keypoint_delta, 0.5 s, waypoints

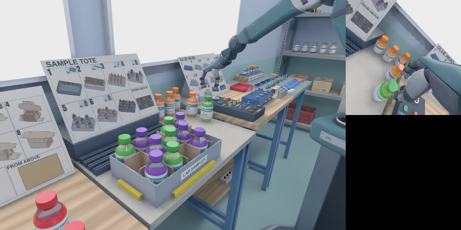R 187 256 1027, 0 100 -1, -71 1 70, 51, tips 15 14 124, 21 80 125, 4 80 125. Base. Camera 412, 1 37 93, 100 -3 0

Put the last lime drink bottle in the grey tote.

R499552503500501502501500502t500500500i500500500m500500500 B500500500
